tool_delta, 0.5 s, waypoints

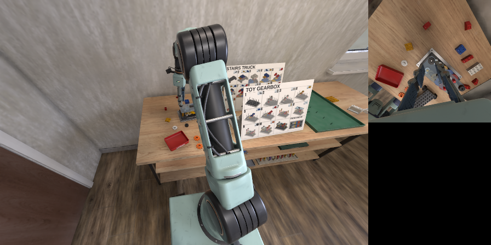R -16 475 616, 0 100 0, 29 0 96, 33. Base. Head -8 48. Camera 604, 0 74 67, 100 0 0

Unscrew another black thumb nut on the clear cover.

R506508501500500567500 E501499
